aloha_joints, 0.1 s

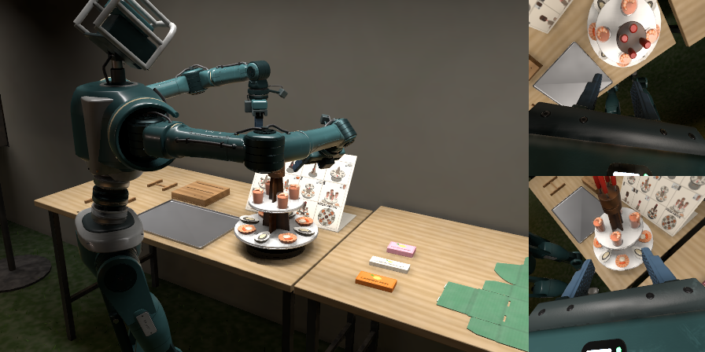R joints 91 55 -94 81 -41 68 106, 521 -200 1109, 0 76 -65, 100 0 0, 75. L joints 99 19 -83 87 98 -101 49, 472 44 1155, 1 0 -100, -34 -94 0, 46. Torso joints 480. Base. Camera -198 -1380 1543, 41 85 -32, 90 -44 0
[1.727, 0.332, -1.441, 1.510, 1.704, -1.755, 0.854, 0.42, 1.593, 0.965, -1.640, 1.422, -0.721, 1.195, 1.844, 0.68, 0.480, 0.000, 0.000, 0.000]

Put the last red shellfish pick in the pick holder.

[1.713, 0.445, -1.417, 1.662, 1.725, -1.770, 0.801, 0.54, 1.594, 0.965, -1.640, 1.423, -0.722, 1.195, 1.845, 0.68, 0.480, 0.000, 0.000, -0.001]
